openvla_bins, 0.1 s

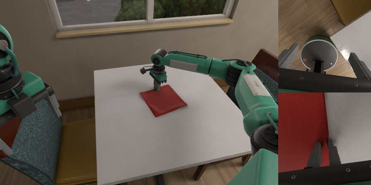R 106 -27 1005, 0 74 67, -45 -60 66, 16. L -240 83 381, 0 74 67, 54 -56 63, 110. Camera 1428, 0 -74 -67

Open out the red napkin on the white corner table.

128 128 127 128 128 129 22 128 128 128 128 128 128 255
